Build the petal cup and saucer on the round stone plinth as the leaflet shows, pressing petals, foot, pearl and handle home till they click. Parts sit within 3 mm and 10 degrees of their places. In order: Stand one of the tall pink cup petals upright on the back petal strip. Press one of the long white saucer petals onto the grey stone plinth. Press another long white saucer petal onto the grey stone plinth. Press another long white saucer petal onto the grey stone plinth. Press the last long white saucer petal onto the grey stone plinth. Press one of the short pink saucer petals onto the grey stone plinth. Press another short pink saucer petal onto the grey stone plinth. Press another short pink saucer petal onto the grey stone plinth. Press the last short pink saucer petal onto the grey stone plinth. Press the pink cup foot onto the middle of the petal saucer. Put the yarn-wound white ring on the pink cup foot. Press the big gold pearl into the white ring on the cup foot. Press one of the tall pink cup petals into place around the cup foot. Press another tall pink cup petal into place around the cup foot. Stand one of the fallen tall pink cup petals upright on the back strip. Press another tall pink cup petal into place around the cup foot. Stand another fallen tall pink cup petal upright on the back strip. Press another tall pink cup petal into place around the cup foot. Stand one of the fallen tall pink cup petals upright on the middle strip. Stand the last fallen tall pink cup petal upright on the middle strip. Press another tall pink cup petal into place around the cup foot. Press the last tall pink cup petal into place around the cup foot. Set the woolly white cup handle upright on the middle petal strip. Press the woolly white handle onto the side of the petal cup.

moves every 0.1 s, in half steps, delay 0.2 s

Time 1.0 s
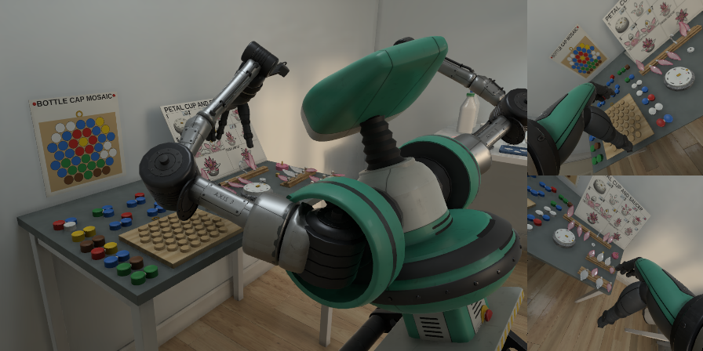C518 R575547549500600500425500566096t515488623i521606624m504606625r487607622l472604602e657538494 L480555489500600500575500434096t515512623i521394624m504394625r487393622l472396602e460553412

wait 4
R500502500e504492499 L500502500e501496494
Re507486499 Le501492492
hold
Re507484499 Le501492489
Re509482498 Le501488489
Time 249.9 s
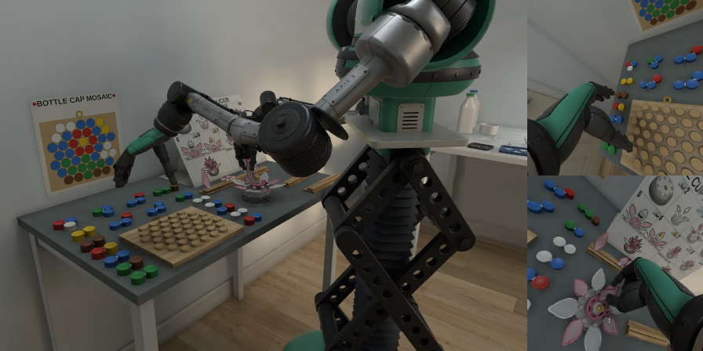C518 R488591551513599492426516565007t515531624i516563626m506543573r490540566l478539559e584550551 L433575467501600500600499500096t515512623i521394624m504394625r487393622l472396602e513533402

R497494503t500499500i500501500
R495486504
R492474506
R488468507t500498500i500501500
R480462511i499501500
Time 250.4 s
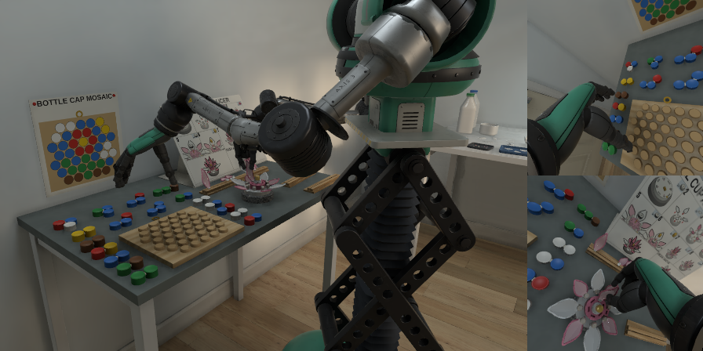C518 R487589551513599491426516565008t515530624i516564626m506543574r490541566l478539559e583550552 L433575467501600500600499500096t515512623i521394624m504394625r487393622l472396602e513533402

R467462514
R444470517
R423484520501500502500
R406496521
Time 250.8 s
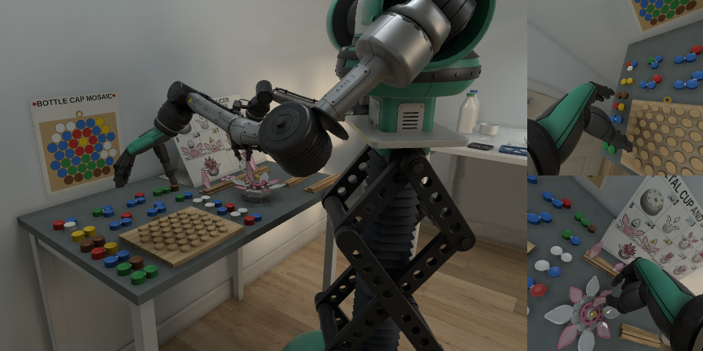C518 R480581554513599491426516565010t515529624i515564626m506543574r490541566l478539559e574551553 L433575467501600500600499500096t515512623i521394624m504394625r487393622l472396602e513533402

R400504520503500503500
R405512516501498504500
R415518513
R431522510
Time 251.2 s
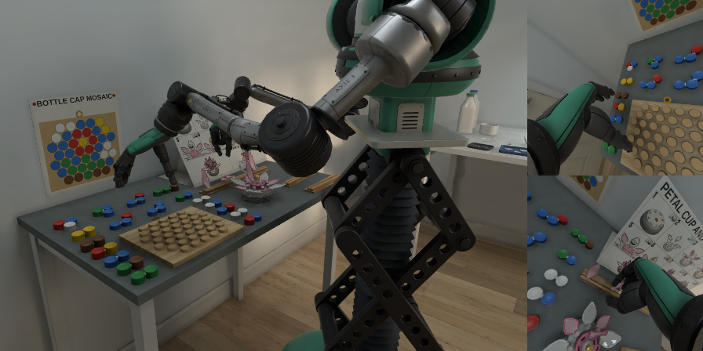C518 R463582557512599492426515565010t515529624i515564626m506543574r490541566l478539559e556551553 L433575467501600500600499500096t515512623i521394624m504394625r487393622l472396602e513533402

R447524508503500503500
R467524501e479494499
R483522498
R493516498
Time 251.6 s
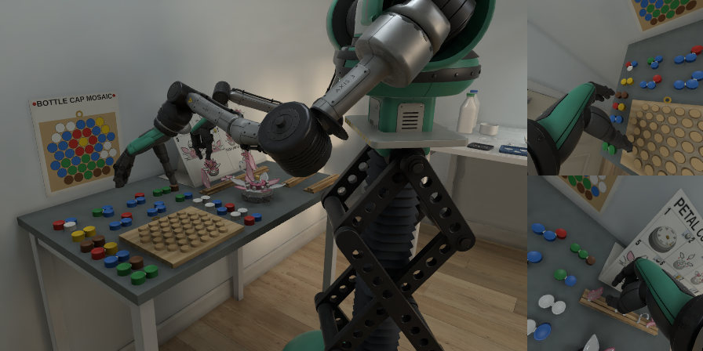C518 R449587559511599493425514565010t515529624i515564626m506543574r490541566l478539559e546550552 L433575467501600500600499500096t515512623i521394624m504394625r487393622l472396602e513533402

R499510498
R502504499
hold
hold
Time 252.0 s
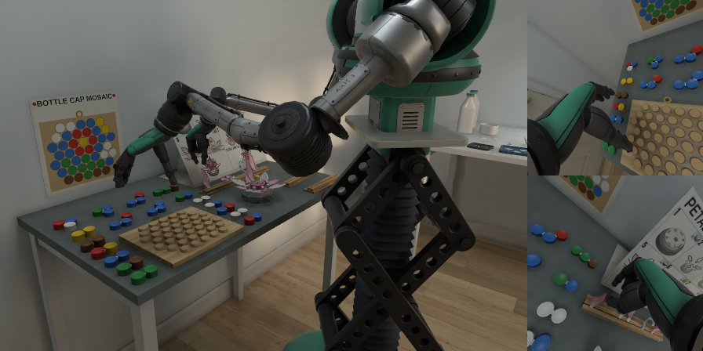C518 R448589559511599493425513565010t515529624i515564626m506543574r490541566l478539559e546550552 L433575467501600500600499500096t515512623i521394624m504394625r487393622l472396602e513533403

hold
R503510497498502501500
R506520492
R510530490500504500500
R512532490
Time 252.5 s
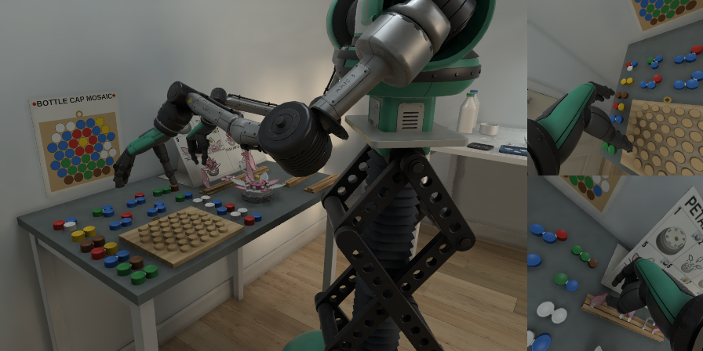C518 R448591558510599492425513565010t515529624i515564626m506543574r490541566l478539559e547550551 L433575467501600500600499500096t515512623i521394624m504394625r487393622l472396602e513533403

R512532490
R511530491
R508522494
R505514496
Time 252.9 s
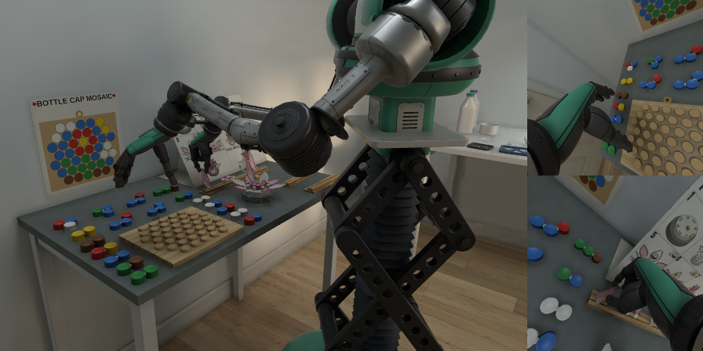C518 R451597556510599492426513566010t515529624i515564626m506543574r490541566l478539559e550551549 L433575467501600500600499500096t515512623i521394624m504394625r487393622l472396602e513533403

R503506497
hold
hold
Rt500503500i500497500
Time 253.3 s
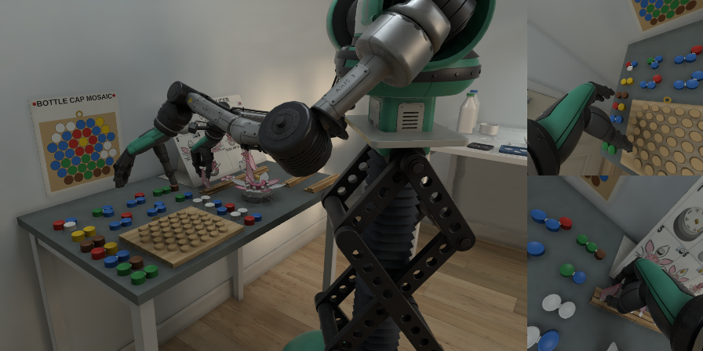C518 R451600556510599492426513566010t515529624i515564626m506543574r490541566l478539559e551552549 L433575467501600500600499500096t515512623i521394624m504394625r487393622l472396602e513533403

Rt500506500i501494500
hold
Rt500505500i501494500
Rt500505500i501494500
hold
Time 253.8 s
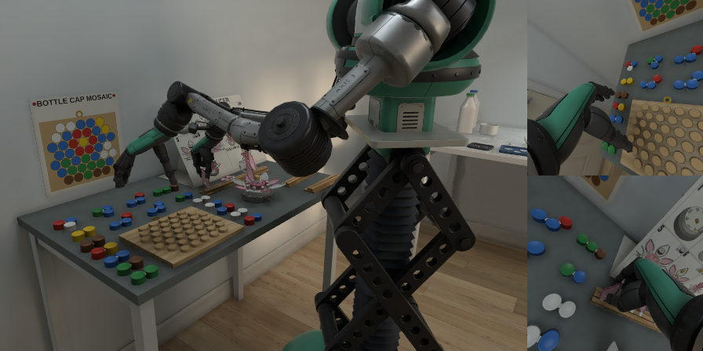C518 R452600556510599492426513566002t515534624i516558626m506543574r490541566l478539559e551552549 L433575467501600500600499500096t515512623i521394624m504394625r487393622l472396602e513533402

Rt500505500i501494500
Rt500505500
Rt500505500i500497500
R500494500t500502499i500496499
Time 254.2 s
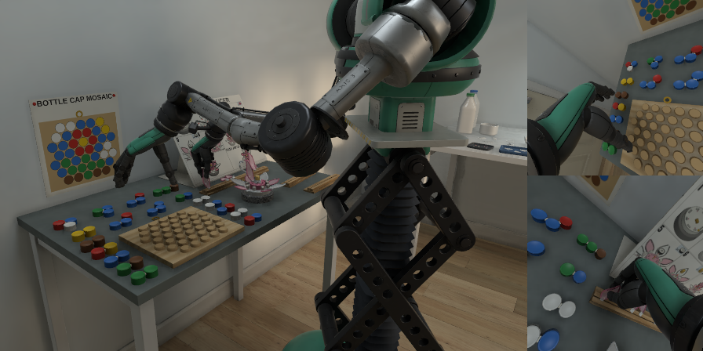C518 R451600556510599492426513566000t515538625i517554626m506543574r490541566l478539559e551552549 L433575467501600500600499500096t515512623i521394624m504394625r487393622l472396602e513533402

R500488500m500500498r500500499l501500499
R500480500r500500498
R500478500i500498499m500500497l500501498
R500482500
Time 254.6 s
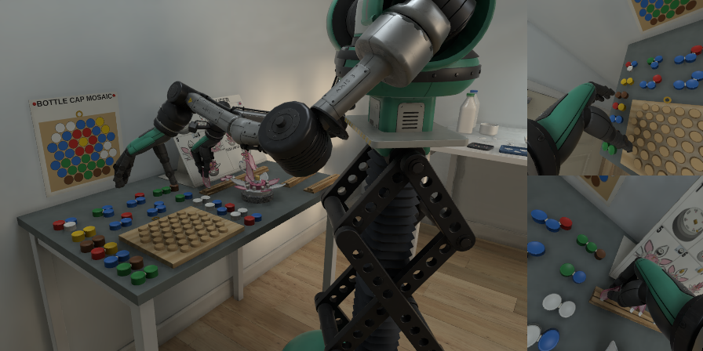C518 R451597555510599492426513566000t515538625i517552626m506543573r490541565l479539558e550552549 L433575467501600500600499500096t515512623i521394624m504394625r487393622l472396602e513533402

R500488500
hold
hold
hold
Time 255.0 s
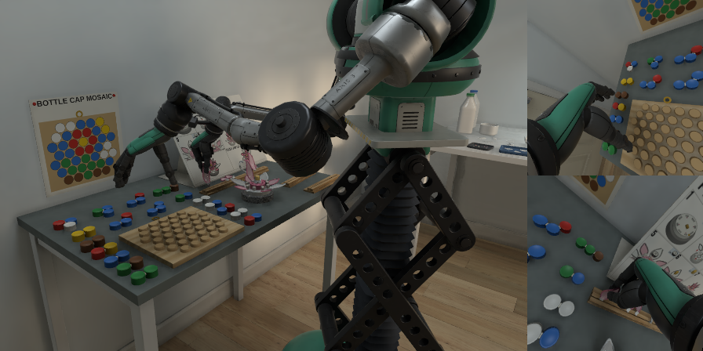C518 R451595555510599492426513566000t515537625i517550625m506543571r490541564l478540557e550551550 L433575467501600500600499500096t515512623i521394624m504394625r487393622l472396602e513533402

R500492500t501510497i500498499r500500499
R503484500t502514495i501494497m500500497r500500497l501500498
R506472498t502515495i502493497
R512466495m500500497r500500497l501501498
R520460489500492500500t501513496i501493497m500500497r500500497l500501498
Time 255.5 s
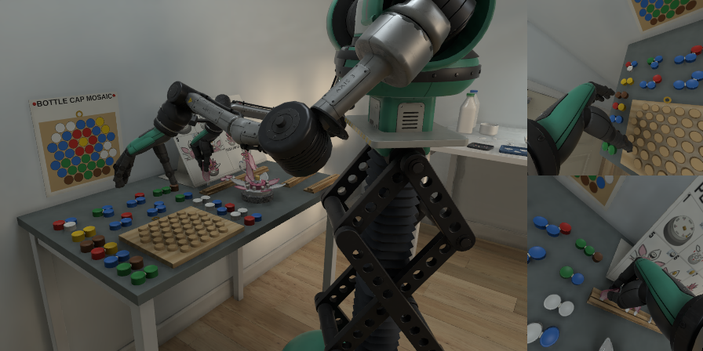C518 R452593556510599492426513566000t515538625i517550625m506543569r490541562l479540556e550551550 L433575467501600500600499500096t515512623i521394624m504394625r487393622l472396602e513533403

R527460486499482498500m500500497l500500498
R530464483499466498500m500500497r500501497l500500498
R532468482499452498500
R535470479499440498500t502513495i501494497m500501498l500501498
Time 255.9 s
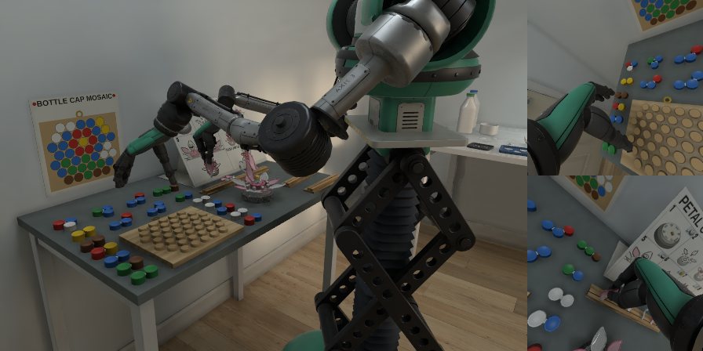C518 R456585553511599493421513560000t515537625i517549625m506543566r490540559l479541553e555551553 L433575467501600500600499500096t515512623i521394624m504394625r487393622l472396602e513533403

R537470479497434497500r499501498
R539474478497432497500
R539476478497432497500
R539480478500432497500
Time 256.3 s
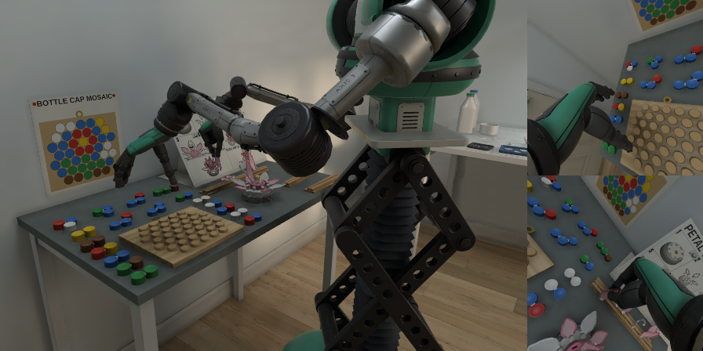C518 R463579549514599498403514522000t515537624i517549625m506544563r490542557l478541551e562547562 L433575467501600500600499500096t515512623i521394624m504394625r487393622l472396602e513533402

R539482478500432497500
R539484478499432496500
R540484480497430497500
R542486478497430497500
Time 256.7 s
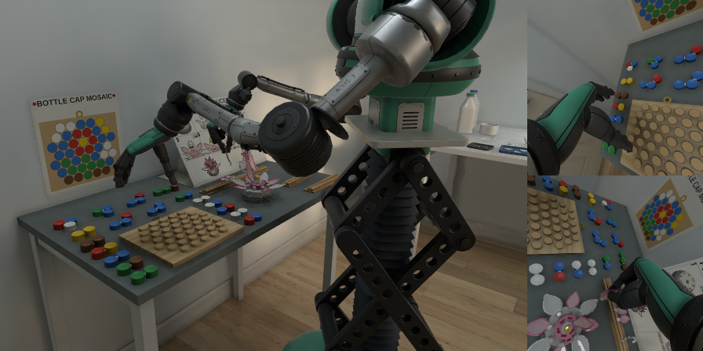C518 R471575545515599506405516475000t515537624i517549625m506544563r490542556l478541551e566541571 L433575467501600500600499500096t515512623i521394624m504394625r487393622l472396602e513533402

R542488478500432497500t503514496i501495498m500501499r500501500
R543492477500432497500
R545494476500432497500
R549498475500432497500e498482517
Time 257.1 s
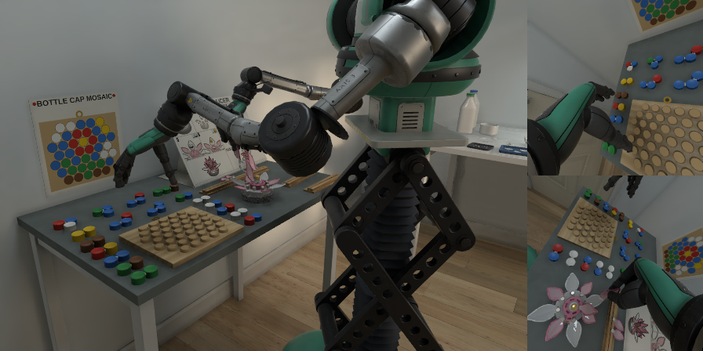C518 R479572541512599513428517433000t515537624i517549625m506545563r490542556l478541551e568535578 L433575467501600500600499500096t515512623i521394624m504394625r487393622l472396602e513533402

R549504475500434497500e499486514
R548518476500442497500e500490510
R542532478500454497500e505494506
R527546486500472497500e507502496
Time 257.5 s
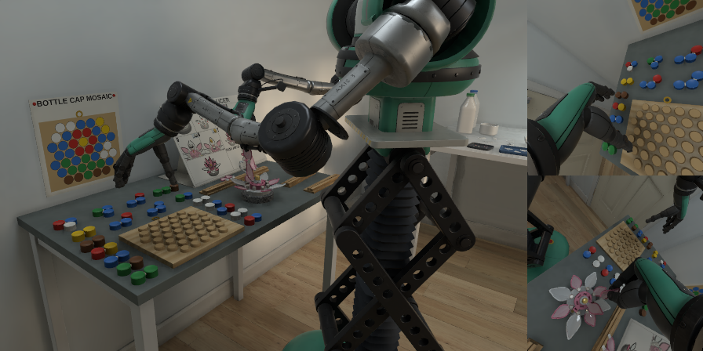C518 R490573536505598518471518406000t515537625i517549625m506545562r490543556l478541551e568532581 L433575467501600500600499500096t515512623i521394624m504394625r487393622l472396602e513533402

R513552494
R504546499
R502534499
R498520501
